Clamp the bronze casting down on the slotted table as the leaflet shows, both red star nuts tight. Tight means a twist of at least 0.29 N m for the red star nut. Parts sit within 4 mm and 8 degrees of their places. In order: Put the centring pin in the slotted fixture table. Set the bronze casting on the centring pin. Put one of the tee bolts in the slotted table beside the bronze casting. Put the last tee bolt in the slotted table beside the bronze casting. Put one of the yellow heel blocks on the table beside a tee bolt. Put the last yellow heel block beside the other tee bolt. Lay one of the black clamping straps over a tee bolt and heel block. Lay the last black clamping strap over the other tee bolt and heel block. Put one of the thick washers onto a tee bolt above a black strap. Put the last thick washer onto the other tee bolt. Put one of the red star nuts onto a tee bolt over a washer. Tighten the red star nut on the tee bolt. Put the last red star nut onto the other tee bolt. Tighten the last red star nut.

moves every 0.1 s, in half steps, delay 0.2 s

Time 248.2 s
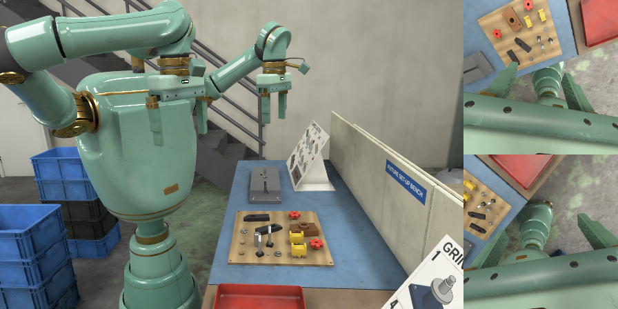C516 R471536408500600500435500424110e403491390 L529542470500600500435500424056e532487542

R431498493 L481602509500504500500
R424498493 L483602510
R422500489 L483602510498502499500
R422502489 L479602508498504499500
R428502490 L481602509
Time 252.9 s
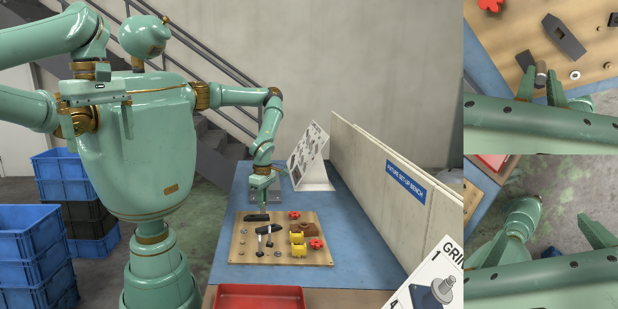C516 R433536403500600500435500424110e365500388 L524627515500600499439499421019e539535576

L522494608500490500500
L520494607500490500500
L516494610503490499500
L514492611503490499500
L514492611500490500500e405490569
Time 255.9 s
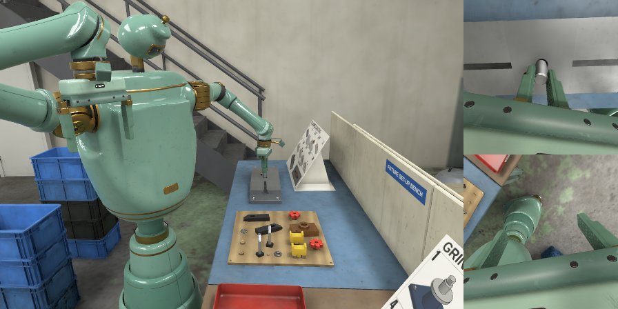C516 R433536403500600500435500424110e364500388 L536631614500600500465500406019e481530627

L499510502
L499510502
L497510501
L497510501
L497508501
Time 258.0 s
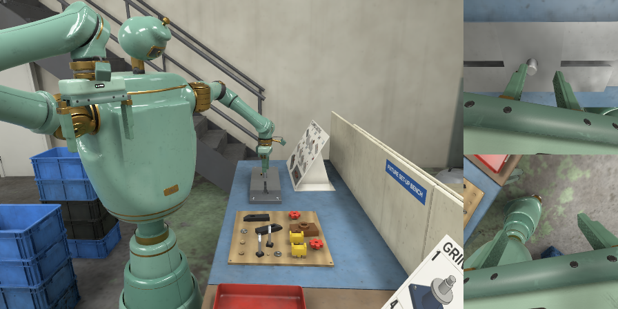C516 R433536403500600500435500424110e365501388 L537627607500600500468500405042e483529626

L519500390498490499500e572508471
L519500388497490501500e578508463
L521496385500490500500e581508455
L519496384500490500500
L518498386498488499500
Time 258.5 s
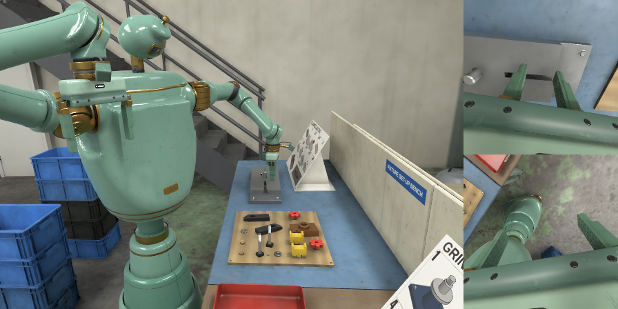C516 R433536403500600500435500424110e365500388 L543627578500600500477500403042e501530620

L519500390500488500500
L518502387500490500500
L517502383498490499500
L516500387498490499500e567500409
L514496390498490499500e558498405
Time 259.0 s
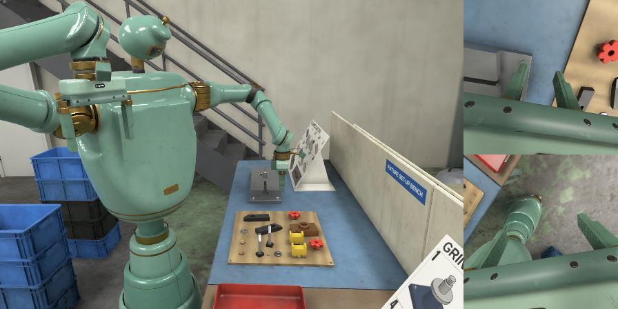C516 R433536403500600500435500424110e365500388 L548627548500600501487501401042e524532602

L519496390498488499500
L519498390499488502500
L519498388499490502500
L517498389498490499500
L513502398499492497500
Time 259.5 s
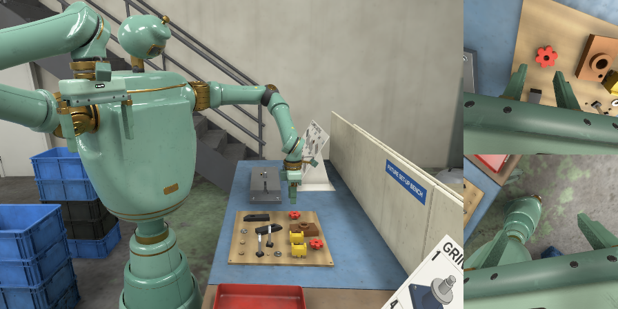C516 R433536403500600500435500424110e365500388 L553627518500600501498501400042e539533576

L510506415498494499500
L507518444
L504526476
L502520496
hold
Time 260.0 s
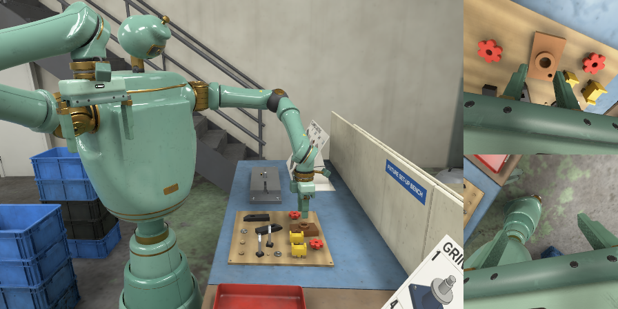C516 R433536402500600500435500424110e365500388 L557629493499600500505500400042e543536554

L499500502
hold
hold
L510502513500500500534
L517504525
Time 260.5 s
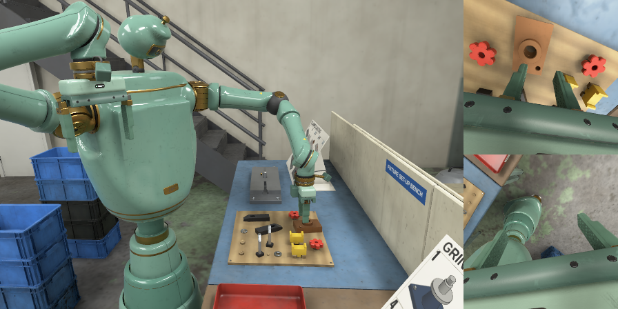C516 R433536403500600500435500424110e365500388 L557631493500600500504500400042e543538552

L522504529
L521504527
L512502516
hold
L502498501
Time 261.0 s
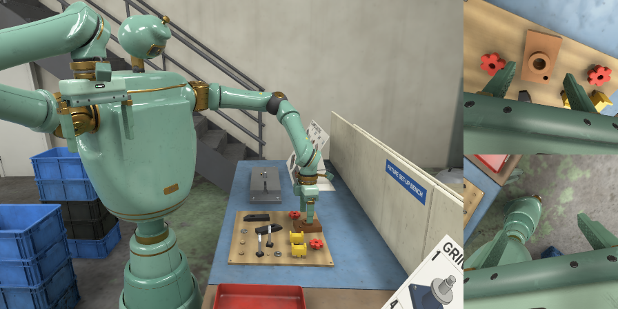C516 R433536403500600500435500424110e365500388 L561633498500600500504500400076e543538556

hold
L500502500
L500516500501498498500
L500530500e499512482
L498542499e499518478
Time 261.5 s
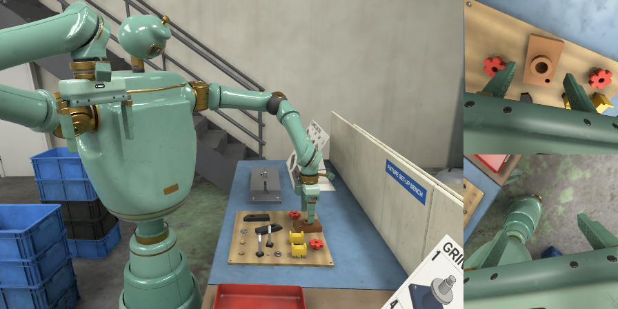C516 R433536403500600500435500424110e365500388 L562633499500600500504500400076e543539557

L498544499
L500536500
L500524500
L500512500500500500500
hold
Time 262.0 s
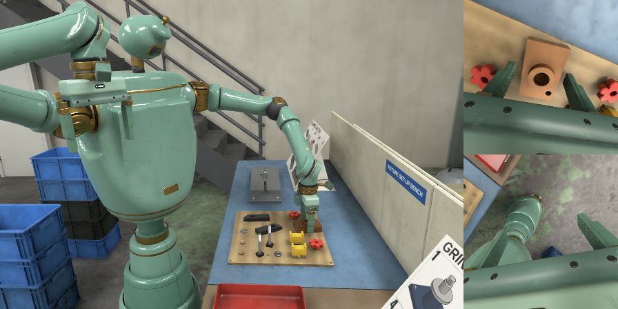C516 R433536403500600500435500424110e365500388 L562643498500600500505500400076e542543552

hold
hold
L499498502500500500460
L499498502500500500460
L500500500500500500460
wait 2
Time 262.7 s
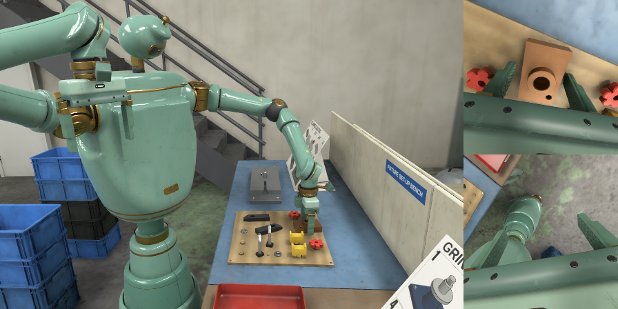C516 R433536403500600500435500424110e365500388 L562644499500600500505500400076e542544552

L498498499500500500460
L499498502500500500490
L499498502500500500490
L499490502500502500490
L499474502
L500458504500508500500
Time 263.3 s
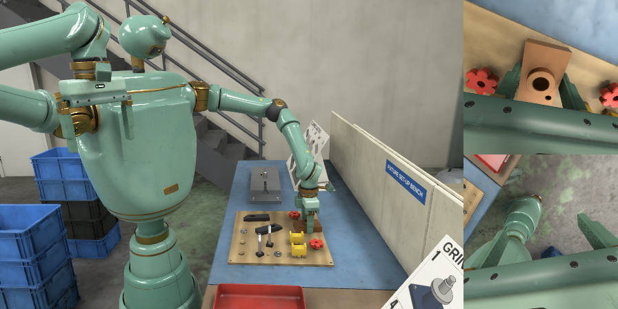C516 R433536403500600500435500424110e365500388 L562644499500600500505500400056e542545552

L497452516500516500500
L492454538500526500500
L485466563500532500500
L481478581500536500500
L479484591500536500500
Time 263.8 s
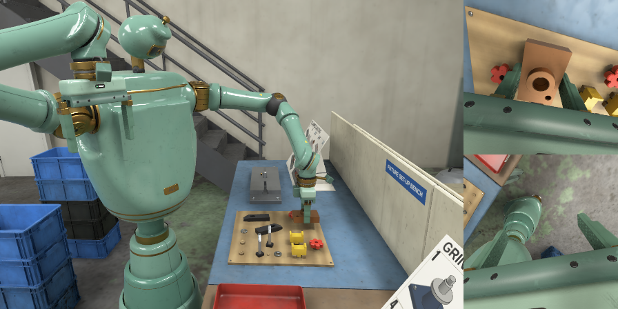C516 R433536402500600500435500424110e365500388 L561636504500600500490500401056e542540559

L479484591500538500500
L480486590500538500500
L481486588500538500500
L480484590500536500500
L480484590500536500500
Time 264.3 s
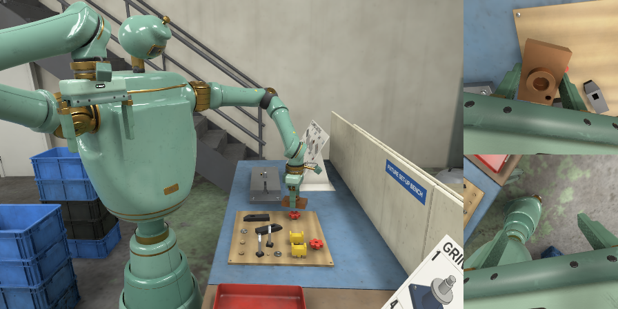C516 R433536403500600500435500424110e365500388 L555633528500600500456500410056e537536581

L480484590502538501500
L481484588502538501500
L482484588500536500500
L482484588500536500500
L482482588500538500500
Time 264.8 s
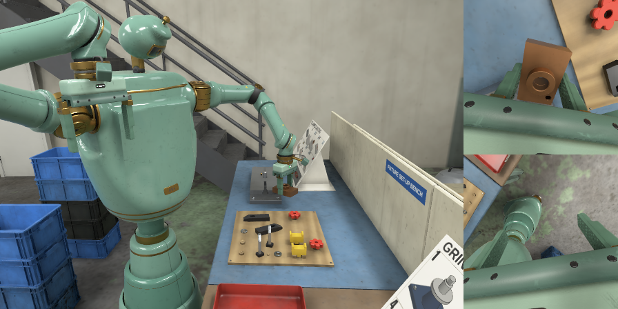C516 R433536403500600500435500424110e365500388 L550630551500600500428500431056e524533601

L482482588502538501500e435490552
L481484588502538501500e434494549
L479484587500538500500e429494545
L479482587501538498500e427490540
L479482591501538498500e431490533
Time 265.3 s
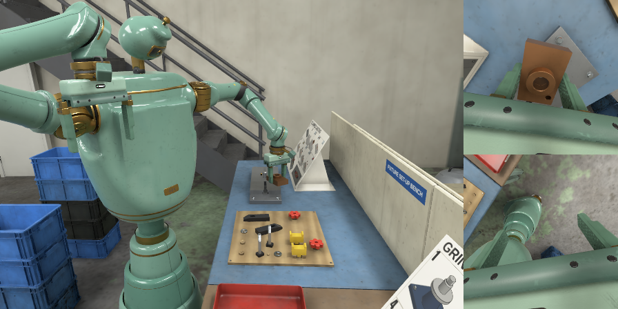C516 R433536403500600500435500424110e365500388 L545627575500600500408500460056e507530616

L482482590500538500500e432490529
L482482588500536500500e437492522
L479484587500536500500e442494518
L479486585503534499500e445498515
L483490578501526498500
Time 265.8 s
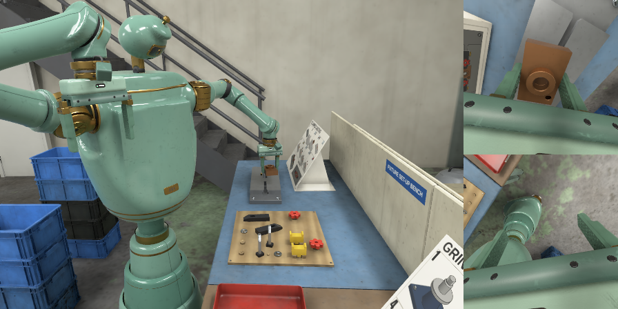C516 R433536403500600500435500424110e365500388 L540624599500600499400500493056e489527625

L486502560500516500500
L492514533
L498514510
L499504502
hold
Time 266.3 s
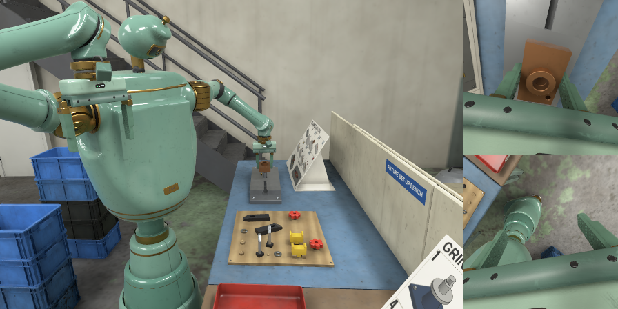C516 R433536403500600500435500424110e365500388 L536626614500600499400500510056e479527627

hold
hold
hold
L499494497
hold
L499492497
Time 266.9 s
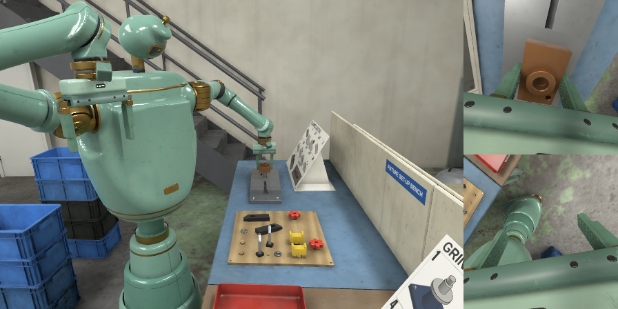C516 R433536403500600500435500424110e365500388 L536627614500600500400500510056e480528627

hold
hold
hold
L498496499
L498502499
L499504497
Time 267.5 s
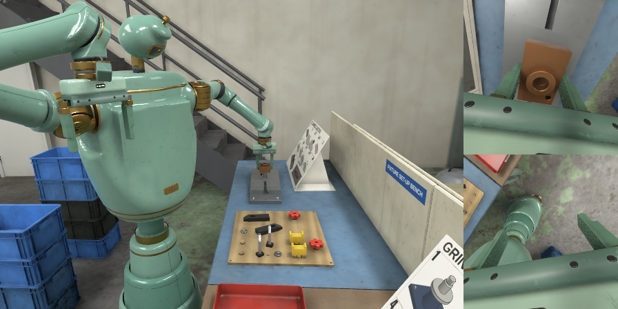C516 R433536403500600500435500424110e365500388 L536627614500600500400500510056e480528627

L501506498
L500506500
L498504499
L498502499
L498504499
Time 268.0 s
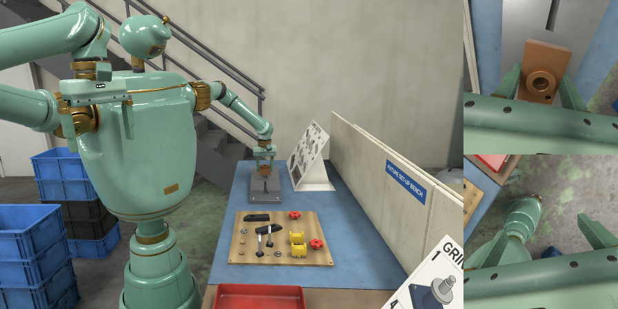C516 R433536403500600500435500424110e365500388 L536630613500600500400500510056e482529627

L498504499e503510499
L500504500
L497504501
L497506501
L498506499
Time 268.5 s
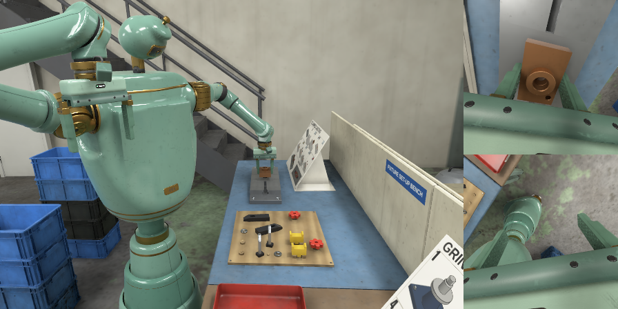C516 R433536403500600500435500424110e365500388 L536633613500600500400500510056e483531626

L498506499
L498506499
L498506499
L498504499
L498502499
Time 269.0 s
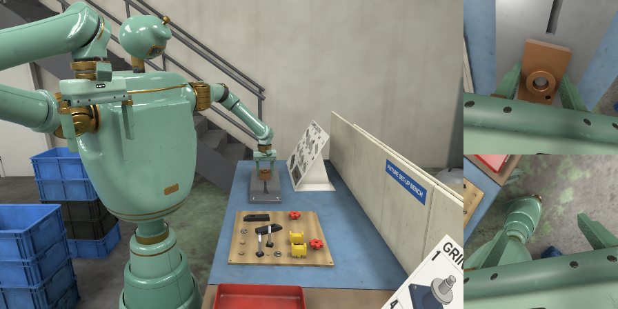C516 R433536403500600500435500424110e365500388 L536636613500600500400500510056e484532626

hold
hold
L500494500
hold
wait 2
L500500500500500500514
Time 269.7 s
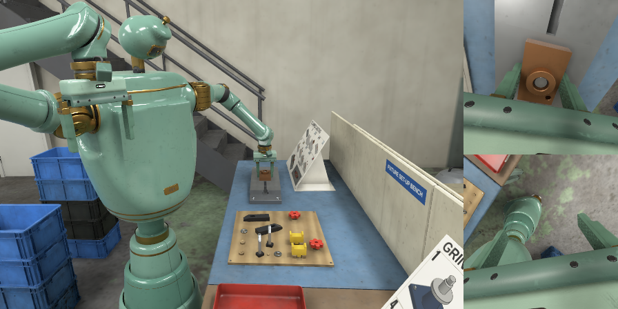C516 R433536403500600500435500424110e365500388 L537637613500600500400500510056e485532626

L500500500500500500509
hold
hold
L498498499
L498486499
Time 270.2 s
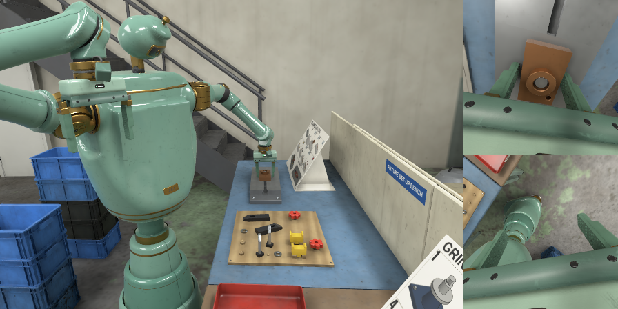C516 R433536403500600500435500424110e365500388 L537637613500600500400500510065e485532625

L498474499
L497460497
L497452488
L496462459e490486502
L496480426e512494497
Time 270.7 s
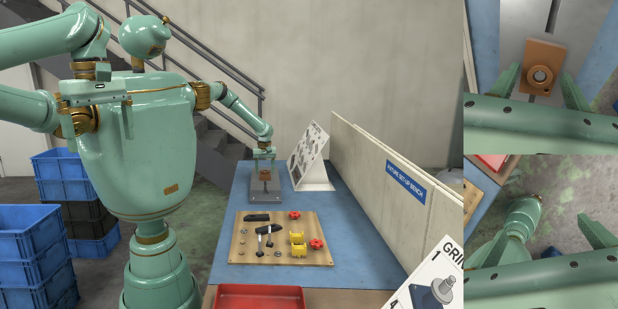C516 R433536403500600500435500424110e365500388 L536631612500600500400500510065e483529626

L496490402e532498492
L494492390e542500488
L492492387e551504483
L492492387e557508480
L494490390e568508471
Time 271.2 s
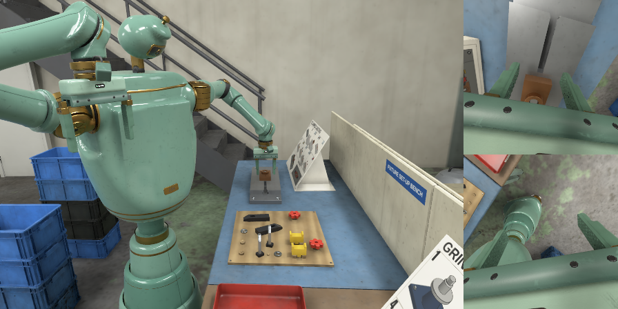C516 R433536403500600500435500424110e365500388 L535626590500600500400500510065e487527625

L495492393e572510466
L494492390
L493490387
L491490388
L490490390
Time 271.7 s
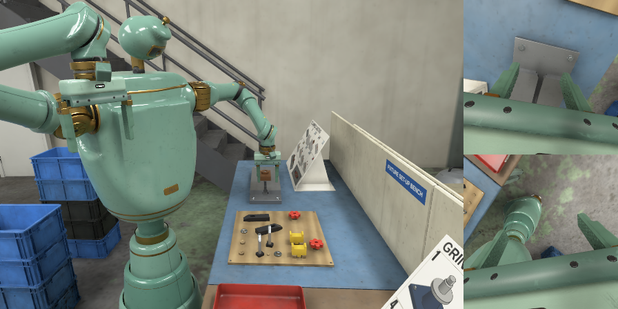C516 R433536403500600500435500424110e365500388 L534624561500600500400500510065e505530617

L488490390
L488488390e578506410
L488490390e570504402
L491490393e561502398
L485494392
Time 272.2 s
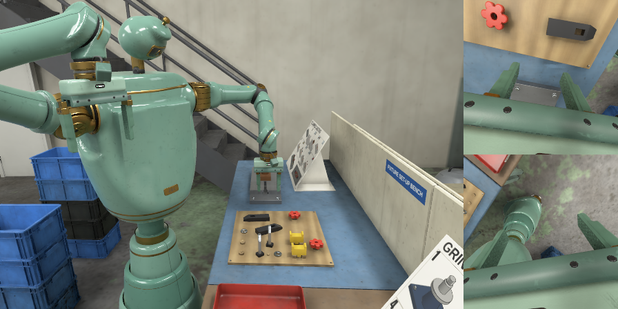C516 R433536403500600500435500424110e365500388 L532621531500600500400500510065e527533598

L488492390
L486492389
L483494392500502500500
L482492393
L484490394
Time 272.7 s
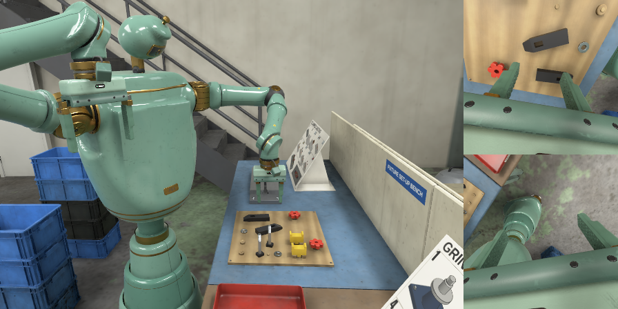C516 R433536403500600500435500424110e365500388 L529619502500600500400500510065e541533569

L487494402
L488502414
L492516444
L496526474
L500522496
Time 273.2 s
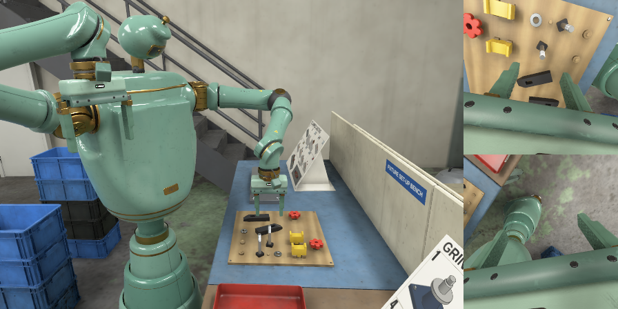C516 R433536403500600500435500424110e365500388 L525619476500600501401500510065e543535541

hold
hold
hold
hold
hold
L501500503
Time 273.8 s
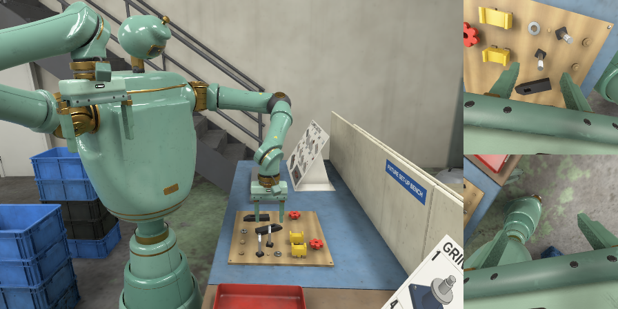C516 R433536403500600500435500424110e365500388 L525622474500600500401500510065e542537538

hold
hold
L499498502
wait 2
L500514500500500500465
L501530498
L499540497
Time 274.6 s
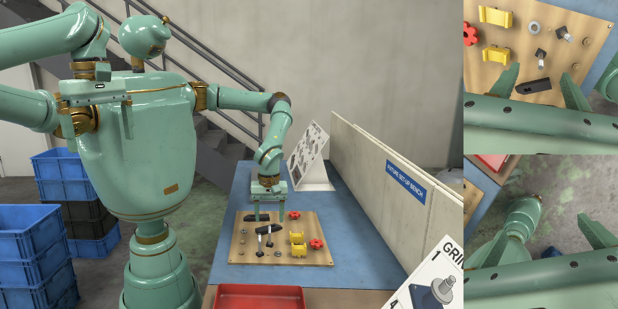C516 R433536403500600500435500424110e365500388 L525622475500600500401500510065e542537538

L499542497
L500534500
L500522500e498508495
L500510500
L500502500
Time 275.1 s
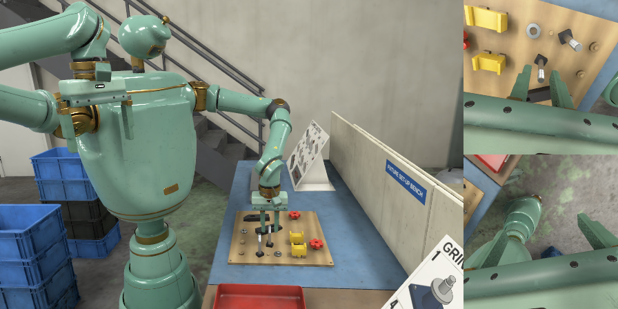C516 R433536403500600500435500424110e365500388 L525632474500600500401500510030e541543536

hold
hold
L499500502500500500470
hold
hold
hold
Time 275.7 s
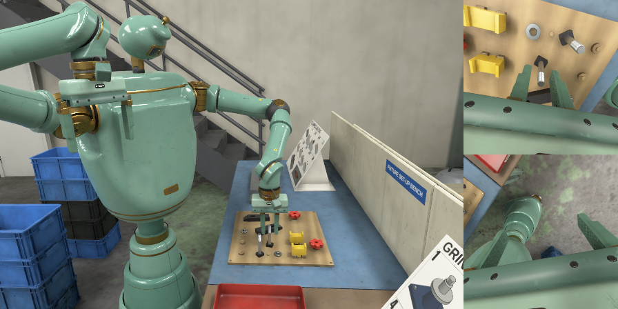C516 R433536403500600500435500424110e365500388 L525633474500600500401500510019e541544536

L500490500
L500474500500498500500
L499462506498494499500
L500458520500488500500
L506466544500480500500
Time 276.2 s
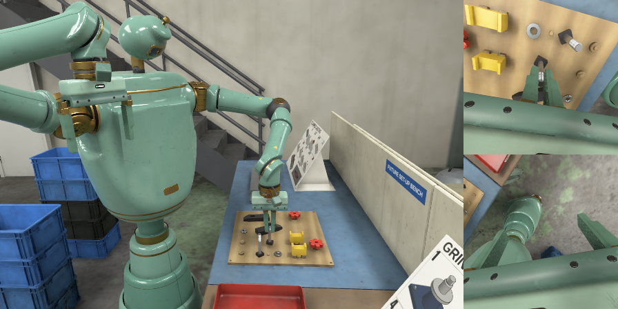C516 R433536403500600500435500424110e365500388 L525630474500600500400500509009e541542536

L513480574500474500500
L517488595500470500500
L519490605502468501500
L520492607502468501500
L521494610502468501500
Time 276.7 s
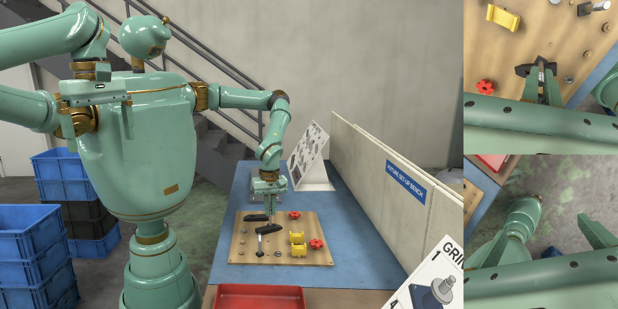C516 R433536403500600500435500424110e365500388 L528623491501600499401501488009e543536552

L520492612500466500500
L517488613500466500500
L516488610502466501500
L516488610502468501500
L515490609502468501500
